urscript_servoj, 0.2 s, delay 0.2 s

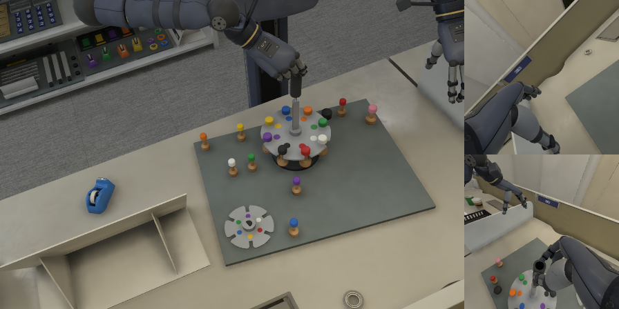R joints 108 54 -99 120 100 -44 46, 454 -61 333, -24 44 -87, 87 50 1, 10, tips 15 30 124, 15 66 125, 6 45 62, -10 43 56, -22 42 51. L joints 62 46 -39 109 51 -97 41, 570 250 303, 0 0 -100, -100 0 0, 96, tips 15 12 123, 21 -106 124, 4 -106 125, -13 -107 122, -28 -104 102. Torso joints 678. Camera 1250 -313 1045, -63 6 -77, 21 97 -10
servoj([1.8826, 0.9488, -1.7208, 2.0965, 1.7469, -0.7603, 0.8045]) # right
rq_move(228) # right
set_thumb([0.015, 0.030, 0.124]) # right
set_index([0.015, 0.066, 0.125]) # right
set_middle([0.006, 0.045, 0.062]) # right
set_ring([-0.010, 0.043, 0.056]) # right
set_little([-0.022, 0.042, 0.051]) # right
servoj([1.0814, 0.8110, -0.6856, 1.9045, 0.8982, -1.6922, 0.7139]) # left
rq_move(0) # left
set_thumb([0.015, 0.012, 0.123]) # left
set_index([0.021, -0.106, 0.124]) # left
set_middle([0.004, -0.106, 0.125]) # left
set_ring([-0.013, -0.107, 0.122]) # left
set_little([-0.028, -0.104, 0.102]) # left
set_torso([0.678])

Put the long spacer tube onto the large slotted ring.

servoj([1.8834, 0.9526, -1.7591, 2.1239, 1.7163, -0.7254, 0.8256]) # right
rq_move(255) # right
set_thumb([0.017, 0.050, 0.118]) # right
set_index([0.018, 0.047, 0.119]) # right
set_little([-0.021, 0.041, 0.051]) # right
servoj([1.0772, 0.8126, -0.6865, 1.9068, 0.8957, -1.6887, 0.7152]) # left
set_torso([0.680])
